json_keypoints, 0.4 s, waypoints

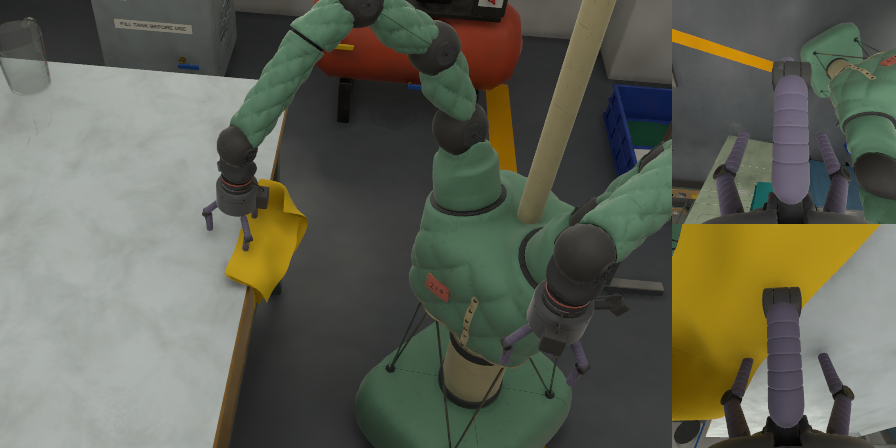R 482 -361 824, 4 -4 -100, 97 26 3, 101. L 369 302 1046, 0 0 -100, 0 -100 0, 102. Camera 1048 569 2027, -46 -50 -73, -77 64 4
{"right": {"points": [477.1, -356.1, 944.1, 423.9, -376.1, 822.4, 540.8, -345.1, 826.3]}, "left": {"points": [369.6, 302.0, 1166.0, 369.7, 240.8, 1046.0, 369.3, 362.8, 1045.9]}}

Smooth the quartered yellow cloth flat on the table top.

{"right": {"points": [476.2, -355.0, 941.7, 422.9, -375.1, 819.9, 539.9, -344.1, 823.8]}}
